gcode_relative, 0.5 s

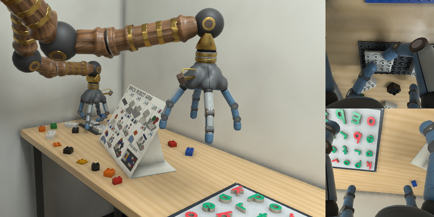R 631 26 268, 0 0 -100, 0 100 0, 195, tips 0 -110 179, 109 0 179, 0 109 179, -109 0 179. L 230 824 24, 0 0 -100, 99 -12 0, 25, tips 0 22 163, 133 0 168, 0 -23 163, -133 0 168. Base. Camera 429 -851 540, 10 96 -25, 99 -9 5

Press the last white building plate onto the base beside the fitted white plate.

T2 G91 G1 X-0.7 Y0.1 Z-5.2 A0.0 B0.0 C0.0 S10.3
